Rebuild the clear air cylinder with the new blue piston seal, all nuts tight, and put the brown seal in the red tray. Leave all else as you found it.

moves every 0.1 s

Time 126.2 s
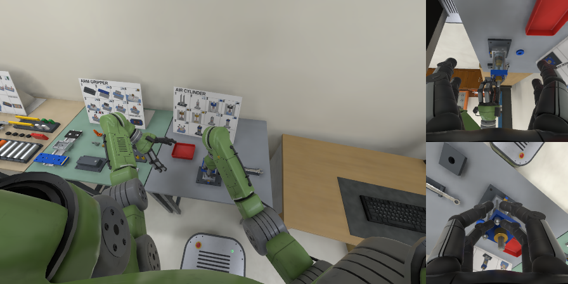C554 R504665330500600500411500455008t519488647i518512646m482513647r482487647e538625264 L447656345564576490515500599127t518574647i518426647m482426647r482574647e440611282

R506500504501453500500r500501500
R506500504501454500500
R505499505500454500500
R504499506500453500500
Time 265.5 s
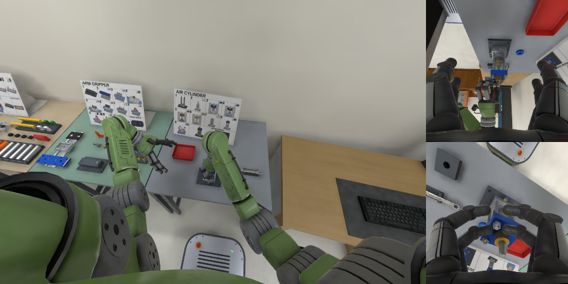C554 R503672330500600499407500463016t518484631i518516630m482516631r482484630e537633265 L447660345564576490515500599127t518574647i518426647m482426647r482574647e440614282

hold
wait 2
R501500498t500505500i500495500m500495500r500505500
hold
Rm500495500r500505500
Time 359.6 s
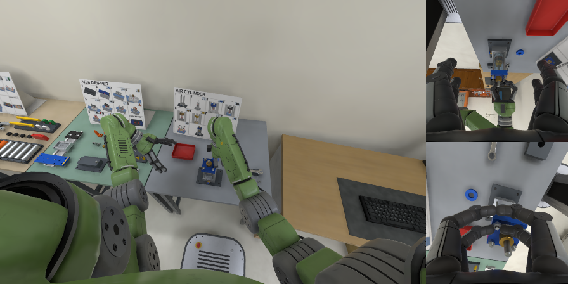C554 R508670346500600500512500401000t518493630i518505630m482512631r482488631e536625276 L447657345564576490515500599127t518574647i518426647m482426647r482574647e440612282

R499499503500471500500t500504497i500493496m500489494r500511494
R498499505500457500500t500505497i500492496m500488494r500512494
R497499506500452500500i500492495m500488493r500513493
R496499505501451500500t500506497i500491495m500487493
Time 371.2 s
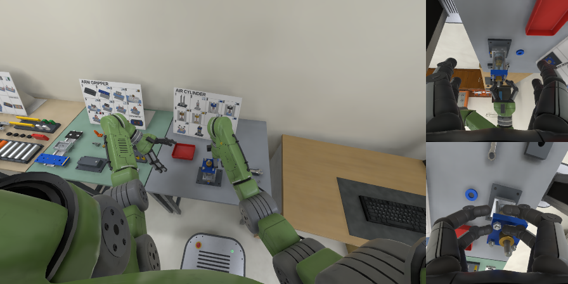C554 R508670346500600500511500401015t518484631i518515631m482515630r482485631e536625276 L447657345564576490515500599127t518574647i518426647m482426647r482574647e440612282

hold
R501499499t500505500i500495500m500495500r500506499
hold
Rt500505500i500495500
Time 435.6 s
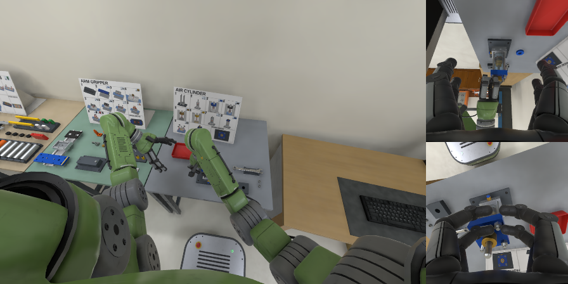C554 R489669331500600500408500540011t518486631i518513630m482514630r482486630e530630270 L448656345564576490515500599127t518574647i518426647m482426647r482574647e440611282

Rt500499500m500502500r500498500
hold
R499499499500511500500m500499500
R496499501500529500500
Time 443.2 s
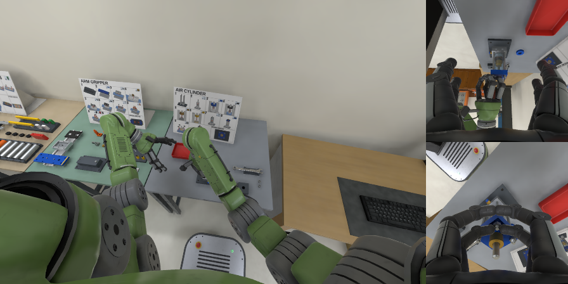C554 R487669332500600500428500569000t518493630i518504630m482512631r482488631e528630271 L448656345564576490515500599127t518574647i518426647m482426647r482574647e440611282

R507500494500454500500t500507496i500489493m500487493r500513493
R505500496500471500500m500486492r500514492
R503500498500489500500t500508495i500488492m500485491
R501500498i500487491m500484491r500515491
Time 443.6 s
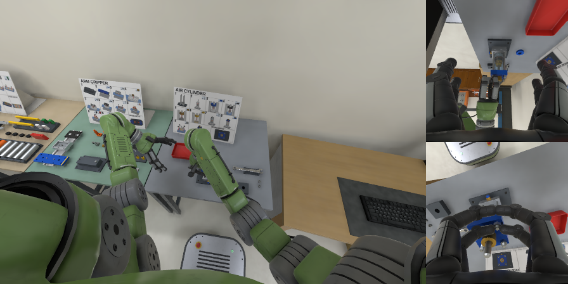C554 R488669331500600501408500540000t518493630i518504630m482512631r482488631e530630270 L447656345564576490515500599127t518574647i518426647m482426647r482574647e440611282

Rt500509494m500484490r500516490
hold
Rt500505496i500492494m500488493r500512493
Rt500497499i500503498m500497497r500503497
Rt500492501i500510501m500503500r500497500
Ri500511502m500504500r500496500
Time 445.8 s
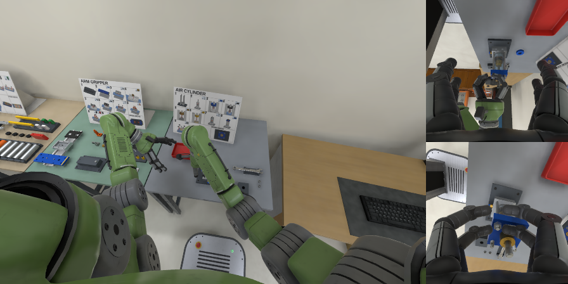C554 R486669335500600500489500599012t518486631i518515631m482515631r482485631e527631273 L447656345564576490515500599127t518574647i518426647m482426647r482574647e440611282

R500499499t500505500m500495500r500505500
Rt500504500i500494500m500495500r500505500
Rt500503500i500494499m500500499r500501500
Rt500503500i500494499
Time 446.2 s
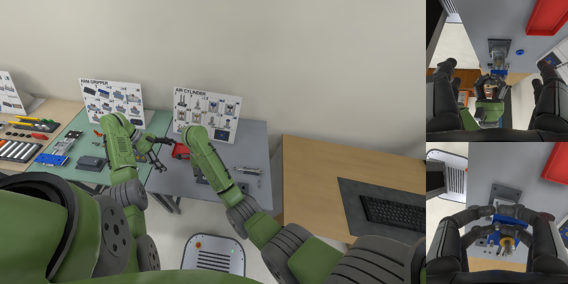C554 R486669335500600501489499599000t518491631i518507631m482512631r482488631e527630274 L447656345564576490515500599127t518574647i518426647m482426647r482574647e440611282

Rt500503500r500500499
Rt500504500
Rt500501498i500497498m500496498r500504498
Rt500502498i500495497m500494498r500506498
R501499499i500494497m500494498r500507498
Rt500503498i500494497m500493497r500508497
R501500499500497500500t500504497i500493496m500492496r500508496
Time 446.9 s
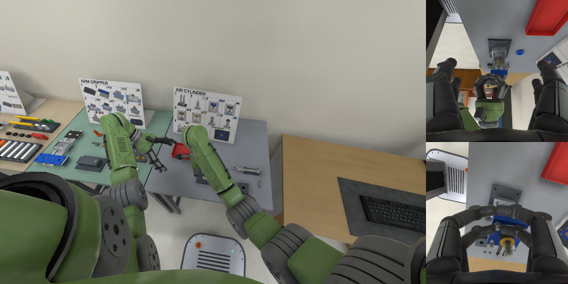C554 R486669335500600501489499599000t518493630i518505630m482512631r482489631e527630274 L447656345564576490515500599127t518574647i518426647m482426647r482574647e440611282

R502500497500480500500r500509495
R503499494500463500500t500505497i500492495m500491495r500510495
R505499493500453500500i500491495m500490495r500511494
R506500493500451500500t500506497m500489494r500512494
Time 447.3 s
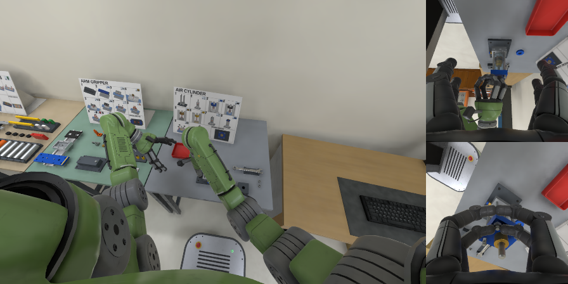C554 R487669333500600500448500586000t518493630i518504630m482512631r482489631e528630272 L448656345564576490515500599127t518574647i518426647m482426647r482574647e440611282

R507499494500451500500t500506496i500490494m500488493r500512493
R507499495500454500500t500507496i500489493m500487493r500513492
R505500497500471500500t500507495m500486492r500514491
R502500498500489500500t500508495i500488492r500515491
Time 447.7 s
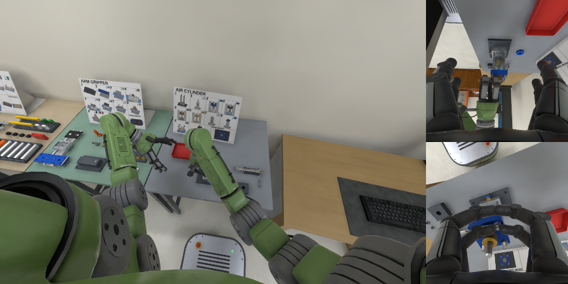C554 R488669331499600501409499542000t518493630i518504630m482512631r482489631e529630270 L447656345564576490515500599127t518574647i518426647m482426647r482574647e440611282

Ri500487492m500485491e499494501
Rt500509494i500487491m500484490r500516490
Ri500486490m500483490r500517489
hold
Rt500505496i500492493m500488492r500512492
Rt500497499i500503498m500496497r500503497
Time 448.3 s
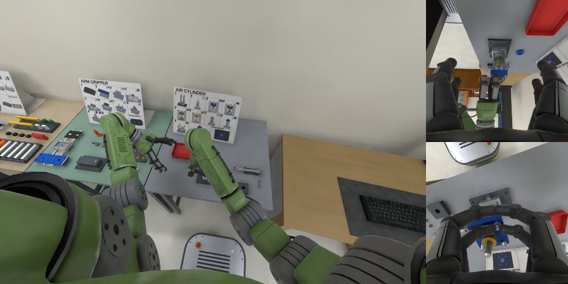C554 R488669331500600500409500540000t518493630i518504629m482512631r482489631e529630270 L447656345564576490515500599127t518574647i518426647m482426647r482574647e440611282

Rt500492501i500511501m500503499r500497499
R501499499t500492502i500511502m500504500r500496500
Rr500495500
Rr500497501
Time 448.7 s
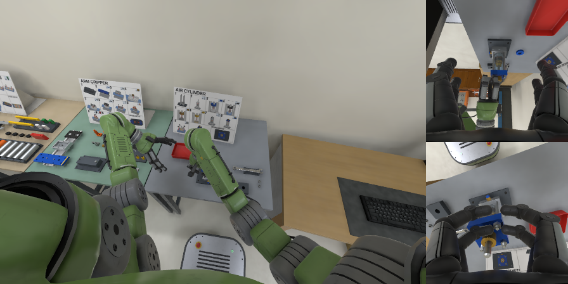C554 R488669331500600500409500540012t518485631i518514630m482515630r482485630e530629270 L447656345564576490515500599127t518574647i518426647m482426647r482574647e440611282

hold
R501500499500503500500
R499500500500519500500
R496499502500537500500
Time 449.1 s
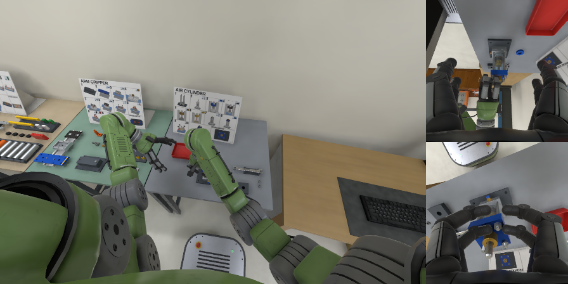C554 R488669332500600500413500550014t518485631i518515631m482516631r482484631e529630270 L447656345564576490515500599127t518574647i518426647m482426647r482574647e440611282

R495498504500546500500
R496499505500548500500
R497499505500549501500
R498499505500545501500
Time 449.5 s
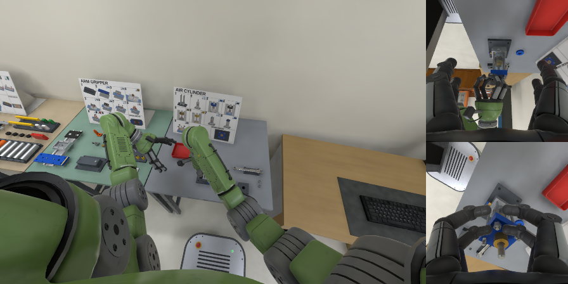C554 R486669334500600500464500593015t518485631i518515631m482516631r482484631e527630273 L447656345564576490515500599127t518574647i518426647m482426647r482574647e440611282

R500499503500529500500
hold
R501499499501502500500
hold
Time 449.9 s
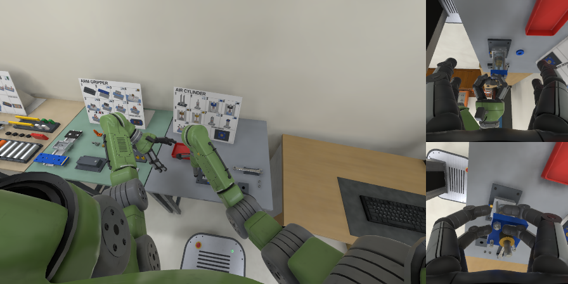C554 R486669335500600500489500599015t518485631i518515631m482516631r482484631e527630274 L447656345564576490515500599127t518574647i518426647m482426647r482574647e440611281

hold
Rt500504500i500497500m500497500r500503500
Rt500506500i500495500m500495500r500505500
Ri500495500r500505500
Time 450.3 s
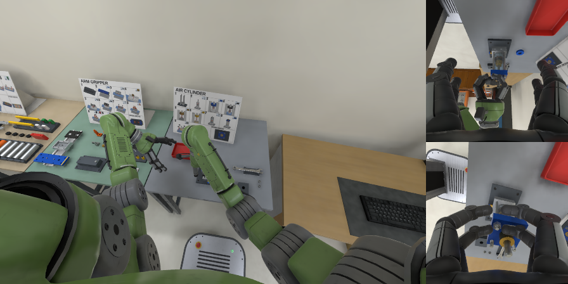C554 R486669335500600500489500599009t518488631i518513631m482514631r482486631e527630274 L447656345564576490515500599127t518574647i518426647m482426647r482574647e440611282

Rt500504500i500495500m500495500r500505500
Rt500504500i500495500m500495500r500501500
Ri500495500m500499500
Rt500504499i500495500m500500499
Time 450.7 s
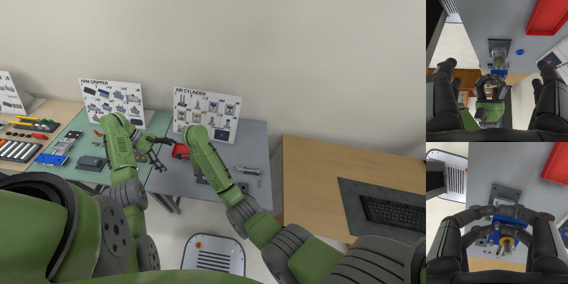C554 R486669335500600501489499599000t518493631i518508631m482511632r482488632e527630274 L447656345564576490515500599127t518574647i518426647m482426647r482574647e440611282

Rt500503497i500493496m500491495r500510495
Rt500507493i500488490m500485490r500516490
Rt500506494i500489491m500485491r500515491
Rt500506495r500515491
Ri500489493m500484490r500516490
R501500498500497500500t500507496m500483490r500517490
R502500496500481500500t500508495i500488492m500482489r500518489
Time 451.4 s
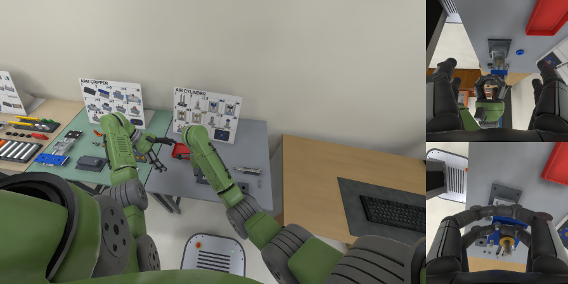C554 R486669335500600500489500599000t518494629i518505629m482512631r482488631e527630274 L447656345564576490515500599127t518574647i518426647m482426647r482574647e440611282

R503500493500463500500i500487492
R504499492500453500500t500508494i500486491m500481488r500519488
R505499493500451500500t500509494i500486490m500480487r500520487
R506499493500451500500i500485490
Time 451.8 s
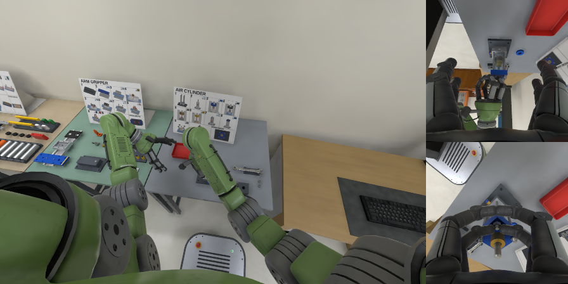C554 R487669333500600500441500580000t518494629i518505629m482512631r482488631e528630271 L448656345564576490515500599127t518574647i518426647m482426647r482574647e440611282

R507500494500455500500t500510493i500485489m500479486r500521486
R505500496500471500500i500484488m500478485r500522485
Rt500511492m500477484r500522484
R501500498499498500500i500483487r500523484
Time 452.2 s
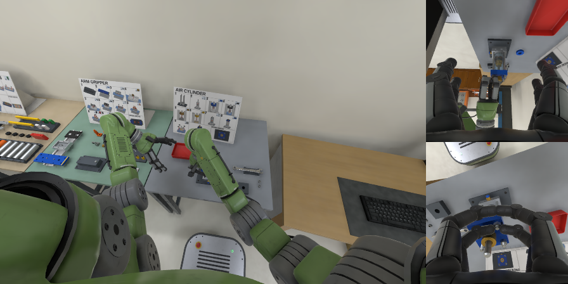C554 R488669331499600501408499540000t518494629i518505629m482512631r482488631e530630270 L447656345564576490515500599127t518574647i518426647m482426647r482574647e440611282

Ri500482487m500476483r500524483
Rt500512491i500481486m500475482
Rr500524482
Rt500507495i500488491m500481488r500518488
Rt500498499i500500498m500493495r500506495
Rt500491502i500510502m500503499r500497499
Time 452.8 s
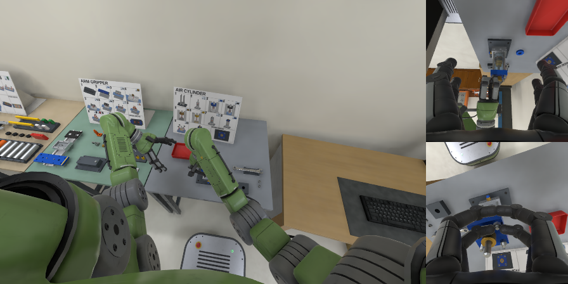C554 R488669331500600500408500540000t518494629i518505628m482512631r482488631e529630270 L447656345564576490515500599127t518574647i518426647m482426647r482574647e440611282

Rt500491502i500511502m500504499r500496499
Rm500505500r500495500
R501498499m500503501r500497501
hold
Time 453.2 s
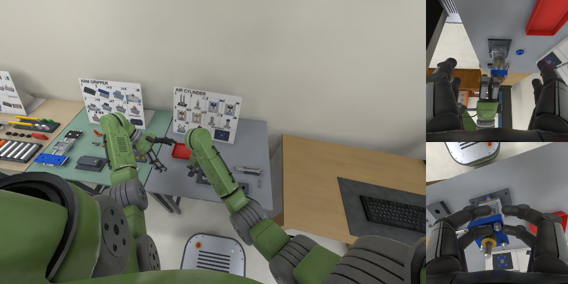C554 R488669331500600500408500540013t518485630i518515630m482516630r482485630e529630270 L447656345564576490515500599127t518574647i518426647m482426647r482574647e440611282

R500499500501503500500
R498499501501519500500m500499500
R496499502500537500500r500501500
R496499503500547500500
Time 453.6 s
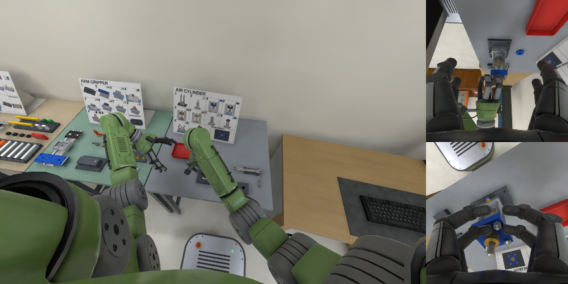C554 R488669332500600500417499555015t518485631i518516630m482516631r482484631e528630271 L447656345564576490515500599127t518574647i518426647m482426647r482574647e440611282

R496499505500549500500
R497499506500549500500
R498499505500545500500
R500499503501529501500
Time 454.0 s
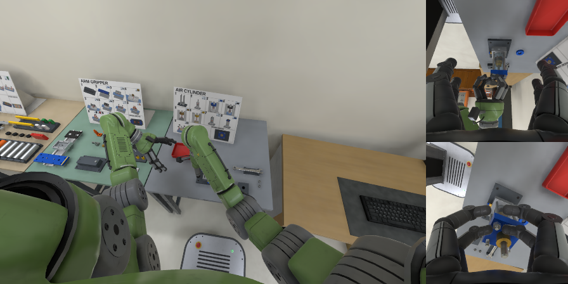C554 R486669334500600500472500596015t518485631i518516630m482515631r482485631e527630274 L447656345564576490515500599127t518574647i518426647m482426647r482574647e440611282

hold
R501499499500502500500
R501499498
hold
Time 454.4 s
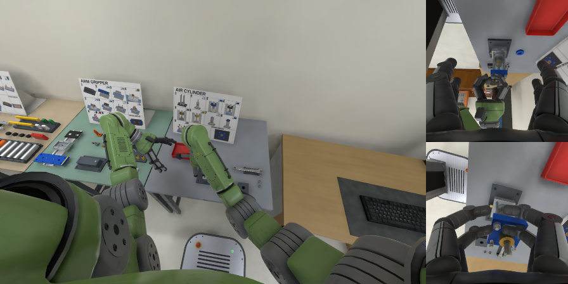C554 R486669335500600500489500599015t518485631i518516630m482515631r482485631e526630274 L447656345564576490515500599127t518574647i518426647m482426647r482574647e440611282

Rt500503500i500497500m500497500r500503500
Rt500505500i500495500m500495500r500505500
Rm500495500r500505500
Rt500504500i500495500m500495500r500505500
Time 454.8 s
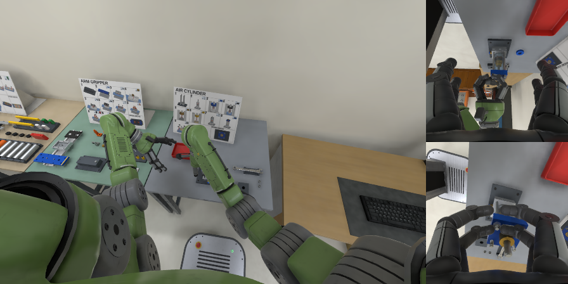C554 R486669335500600500489500599007t518489631i518512630m482512631r482488631e527630274 L447656345564576490515500599127t518574647i518426647m482426647r482574647e440611282

Rt500503500i500495500m500499500r500501500
Rt500503500i500495500m500500499r500500499
Rt500504500i500495500
Rt500504500i500496500
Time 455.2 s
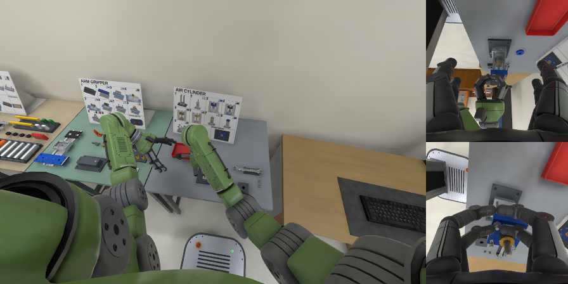C554 R486669335500600500489500599000t518492631i518507631m482512631r482488631e527630274 L447656345564576490515500599127t518574647i518426647m482426647r482574647e440611282

Rt500501499i500497498m500496498r500504498
Rt500507494i500487491m500486492r500515492
Rt500514488i500478481m500476483r500525483
Rt500518484i500473474m500469474r500531474
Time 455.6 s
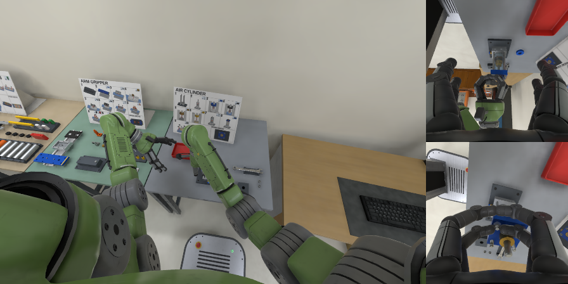C554 R486669335500600500489500599000t518494629i518505629m482512631r482488631e527630274 L447656345564576490515500599127t518574647i518426647m482426647r482574647e440611282

R501499498500497500500i500474476
R502499496500481500500
R503499493500463500500t500517486
R504499492501453500500
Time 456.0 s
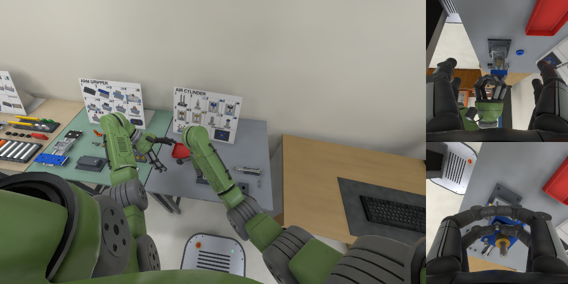C554 R486669333500600500456500590000t518495629i518504629m482512631r482488631e527630273 L448656345564576490515500599127t518574647i518426647m482426647r482574647e440611281

R505500493500451500500
R506500493500451500500
R507500494500455500500
R505500496500471500500
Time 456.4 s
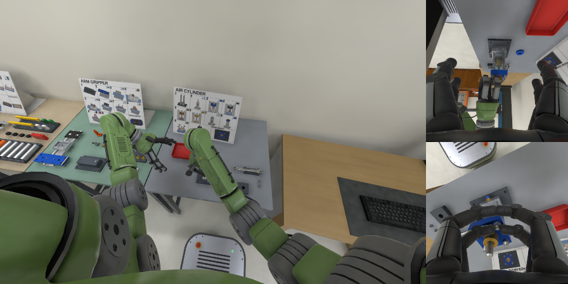C554 R488669332500600501413499549000t518495629i518504629m482512631r482488631e529630270 L447656345564576490515500599127t518574647i518426647m482426647r482574647e440611282

Re501494500
R501500498500498500500
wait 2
Ri500474477m500469474
Rt500511491i500481485m500476482r500524482
Rt500499498i500497496m500490493r500510493
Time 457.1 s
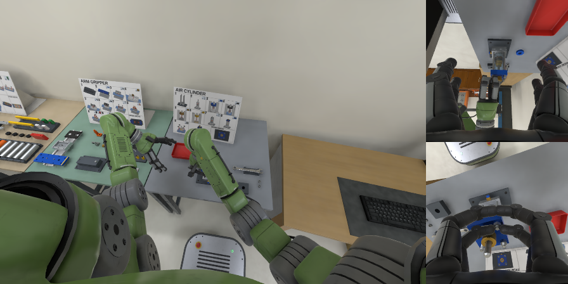C554 R488669331500600501408500540000t518495629i518504629m482512631r482488631e529630269 L447656345564576490515500599127t518574647i518426647m482426647r482574647e440611282

Rt500491502i500509501m500502499r500498499
Rt500491502i500511502m500504500r500496500
Rt500493502m500504500r500495500
R501498499500500500500
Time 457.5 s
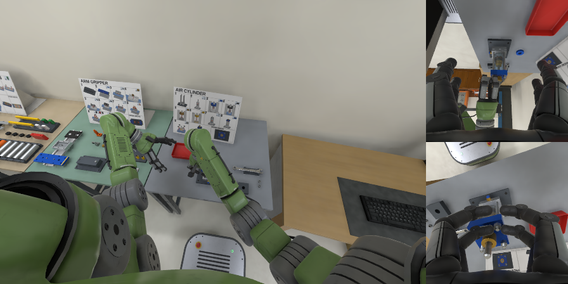C554 R488669331500600500408500540011t518486630i518513630m482515630r482486630e530630269 L447656345564576490515500599127t518574647i518426647m482426647r482574647e440611282

Rr500499500
R501499500500503500500
R498500501500520500500
R496499503500537500500
